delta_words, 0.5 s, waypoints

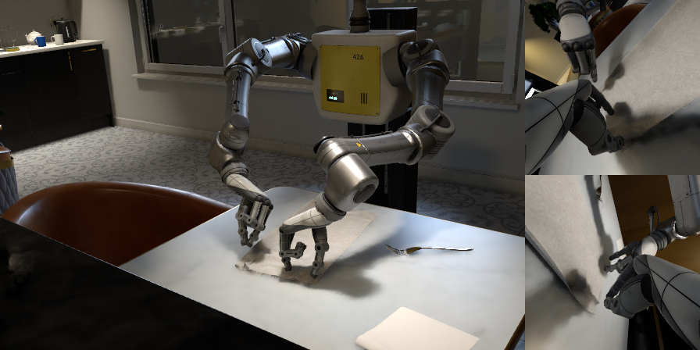R -66 532 1093, -26 78 -57, 84 -10 -52, 0, tips 18 44 133, 18 57 136, 7 47 73, -11 45 65. L 48 566 1015, -10 98 -15, 85 1 -52, 27, tips 14 -21 134, 16 -82 136, 7 -47 80, -11 -44 71. Camera 588, -2 33 94, 100 6 0

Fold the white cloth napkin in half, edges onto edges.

R right 0t500503499i501498499m500500500r500500499 L left 2 down 11 away 1 close 7t501497500i500507499m500500500r500500500
